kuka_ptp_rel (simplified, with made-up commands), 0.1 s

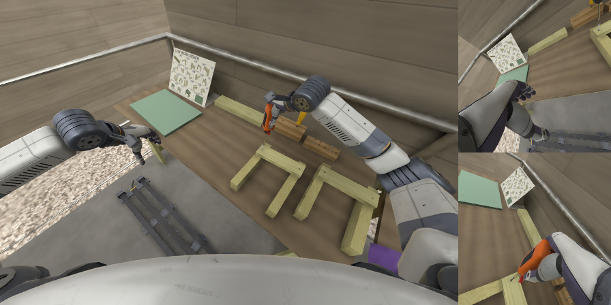R joints 57 42 -50 106 46 -76 45, 613 -162 276, 7 13 -99, 99 13 9, 37, tips 13 17 128, 21 70 129, 2 69 125, -10 42 58, -22 41 53. L joints 38 74 -39 129 60 -67 36, 470 284 253, 0 0 -100, -96 26 0, 81, tips 15 1 125, 21 -95 125, 4 -95 126, -12 -96 122, -27 -94 107. Torso joints 739. Base. Head 0 52. Camera 126 0 684, 62 0 -79, 0 -100 0

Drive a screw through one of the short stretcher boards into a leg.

R: PTP_REL {A1 -0.08, A2 0.01, A3 -0.01, A4 -0.11, A5 -0.01, A6 0.14, A7 -0.07}
R: GRIP(21.9)
L: PTP_REL {A1 0.08, A2 -0.17, A3 -0.03, A4 -0.09, A5 -0.04, A6 -0.14, A7 -0.04}
L: GRIP(81.2)
